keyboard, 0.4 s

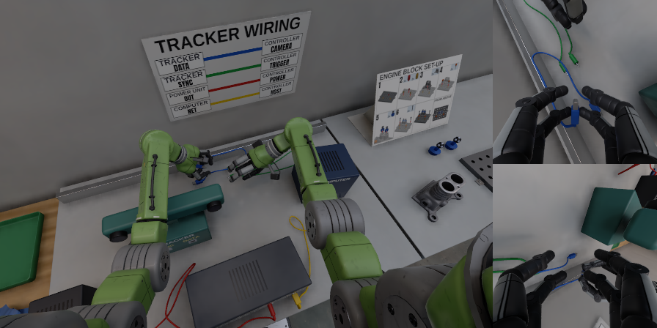R -31 700 448, -72 68 -14, -54 -68 -50, 59, tips 18 -38 147, 18 38 147, -18 21 147, -18 -21 147. L -151 721 490, 36 88 31, -23 40 -89, 19, tips 18 18 147, 18 -18 146, -18 -11 145, -18 13 145. Base. Head -6 55. Camera 1670, 0 82 57, 100 0 0

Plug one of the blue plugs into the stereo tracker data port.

L> d10 r2 w3 k9 q28 l15
